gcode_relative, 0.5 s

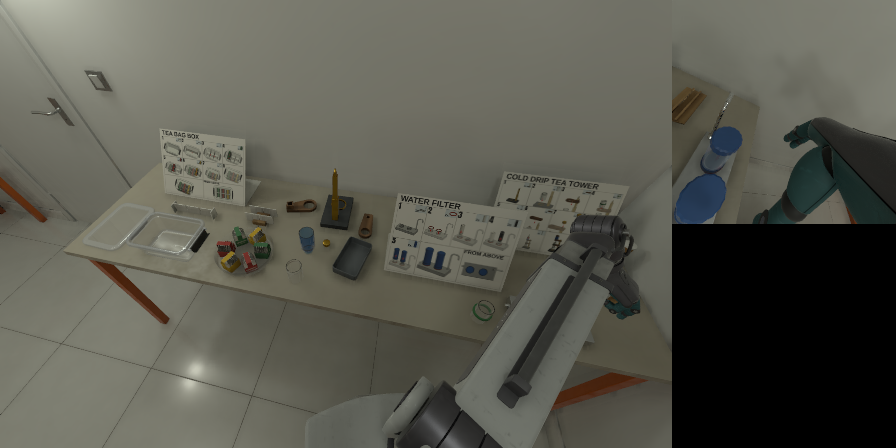R 336 -488 272, 0 0 -100, -61 -79 0, 93, tips 15 -10 122, 24 104 119, 7 105 123, -9 31 78, -18 32 70. Base. Head -2 48. Camera 32 167 914, 67 -2 -74, -4 -100 0

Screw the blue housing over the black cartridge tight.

M2
